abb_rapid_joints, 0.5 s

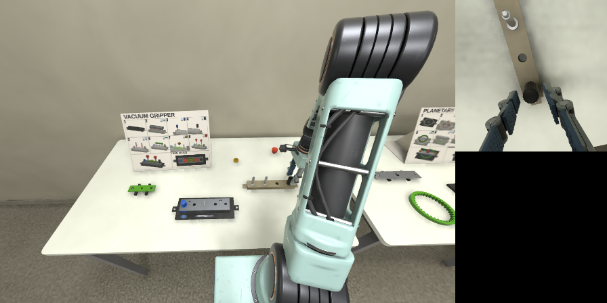R joints 12 28 -15 116 11 37 -124, 422 -177 72, 0 0 -100, 100 0 0, 44. Torso joints 396. Base. Camera 1 133 674, 70 -2 -71, -2 -100 0
MoveAbsJ [11.8,28.3,-14.7,116.2,11.3,36.9,-123.9], vmax, fine, tool0;
g_MoveTo 43.6;
Set_torso [396.1];
Set_base [0.0,0.0,0.0];

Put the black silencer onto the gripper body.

MoveAbsJ [11.6,30.9,-15.1,116.2,13.2,34.7,-125.6], vmax, fine, tool0;
g_MoveTo 43.1;
